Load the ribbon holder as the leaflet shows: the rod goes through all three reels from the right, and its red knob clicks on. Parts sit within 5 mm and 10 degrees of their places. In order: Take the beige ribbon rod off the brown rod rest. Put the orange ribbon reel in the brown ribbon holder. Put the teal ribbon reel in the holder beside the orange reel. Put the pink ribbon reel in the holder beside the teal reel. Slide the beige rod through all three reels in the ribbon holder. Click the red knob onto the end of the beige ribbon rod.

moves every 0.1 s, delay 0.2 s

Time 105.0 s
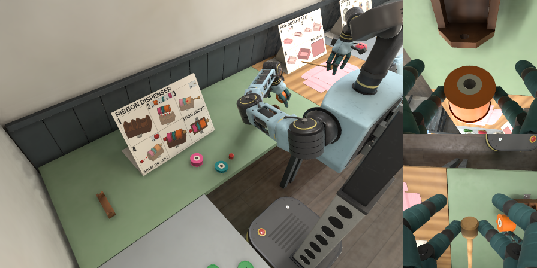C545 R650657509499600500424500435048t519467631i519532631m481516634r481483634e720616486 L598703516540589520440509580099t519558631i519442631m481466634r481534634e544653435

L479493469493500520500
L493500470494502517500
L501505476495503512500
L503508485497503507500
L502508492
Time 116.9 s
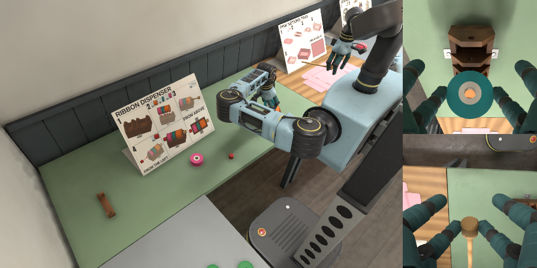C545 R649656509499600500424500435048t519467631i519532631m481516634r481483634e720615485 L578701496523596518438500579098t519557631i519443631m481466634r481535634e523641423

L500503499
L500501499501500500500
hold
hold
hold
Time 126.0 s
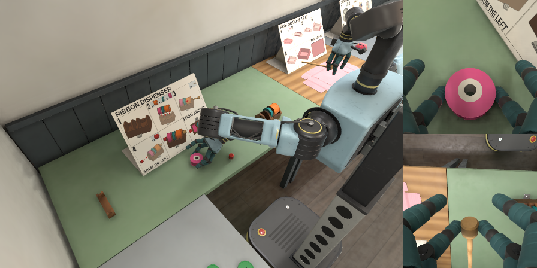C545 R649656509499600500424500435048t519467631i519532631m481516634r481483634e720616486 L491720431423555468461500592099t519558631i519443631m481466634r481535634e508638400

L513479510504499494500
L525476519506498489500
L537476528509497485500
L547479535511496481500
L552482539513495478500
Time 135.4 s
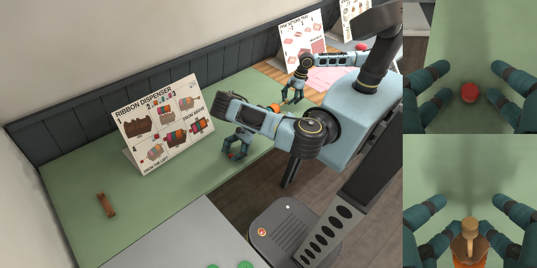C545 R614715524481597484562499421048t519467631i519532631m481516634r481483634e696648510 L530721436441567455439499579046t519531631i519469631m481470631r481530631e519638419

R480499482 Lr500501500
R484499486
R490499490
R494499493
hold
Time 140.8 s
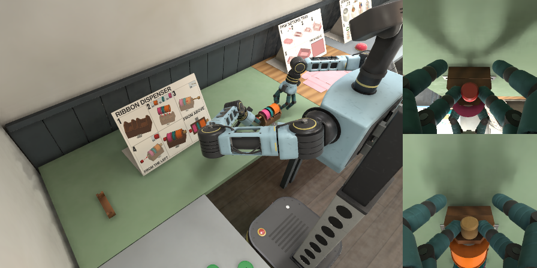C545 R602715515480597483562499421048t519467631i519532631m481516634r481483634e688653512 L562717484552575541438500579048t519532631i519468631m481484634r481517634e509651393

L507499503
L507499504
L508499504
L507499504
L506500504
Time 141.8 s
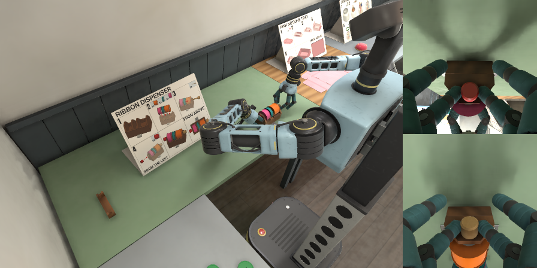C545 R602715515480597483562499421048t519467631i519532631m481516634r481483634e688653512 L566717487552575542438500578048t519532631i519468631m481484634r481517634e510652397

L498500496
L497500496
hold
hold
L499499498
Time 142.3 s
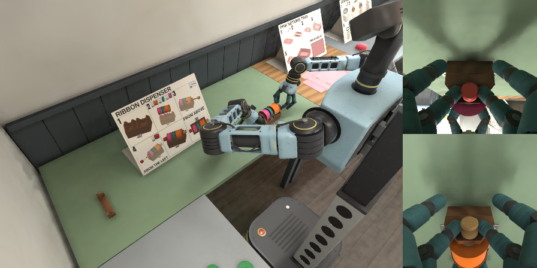C545 R602715515480597483562499421048t519467631i519532631m481516634r481483634e688653512 L565717486552575542438500578048t519532631i519468631m481484634r481517634e510652396

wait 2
Rm500494498r500507498 Lm500506498r500494498
R501498500m500499500r500499500 L498499497m500500499r500500499
R503495501t500498500i500502500m500502500r500498500 L496495496t500502500i500498500m500498500r500502500
R507489504t500495500i500505500m500504500r500496500 L493489493t500505500i500495500m500496500r500504500
R513480509t500494500i500506500m500512498r500490498 L486479488t500507500i500493500m500489498r500511498
R520472515t500498500i500502500m500518497r500484497 L479471483t500502500i500497500m500483497r500517497
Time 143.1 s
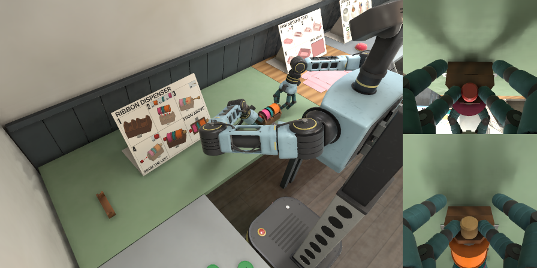C545 R603715516480597483562499421049t519467631i519532631m481517634r481481634e689652512 L565717486552575542438500578049t519532631i519468631m481482634r481518634e509651395

R526467520t500503500i500497500m500513498r500488498 L474466479t500497500i500503500m500487498r500513498
R528467521t500505500m500507499r500494498 L472467478t500495500i500505500m500493499r500506499
R524473518m500501499r500499499 L476473481m500499499r500501499
R518481513 L483481485
R510489507 L490489491
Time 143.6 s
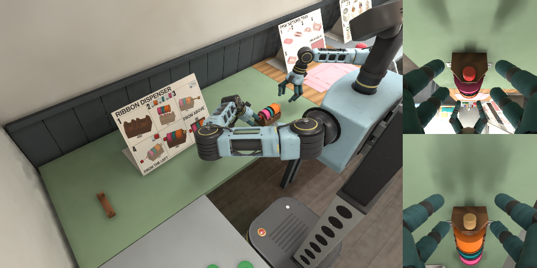C545 R612703523480597484562499421051t519466631i519534631m481533632r481467631e697644510 L555704478551575542437499578051t519534631i519466631m481467632r481533632e505645383

R505495503
L499498498
hold
hold
hold
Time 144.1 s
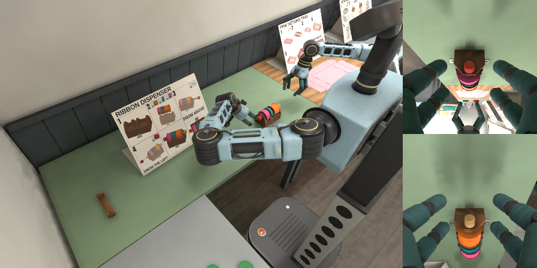C545 R615699526480597483562499421050t519467631i519533631m481533631r481467631e699642509 L552701476552575542437500578049t519533631i519467631m481467631r481533631e505644380

hold
hold
hold
hold
hold
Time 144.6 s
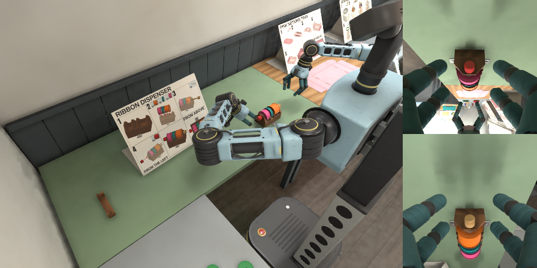C545 R615699526480597483562499421050t519467631i519533631m481533631r481467631e699642509 L552701476552575542438500578049t519533631i519467631m481467631r481533631e505644380

hold
hold
hold
hold
hold
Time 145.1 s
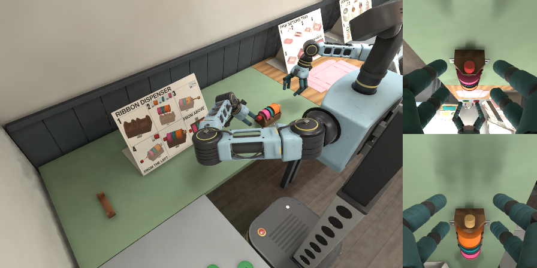C545 R615699526480597483562499421050t519467631i519533631m481533631r481467631e699642509 L552701476552575542438500578049t519533631i519467631m481467631r481533631e505644380

done
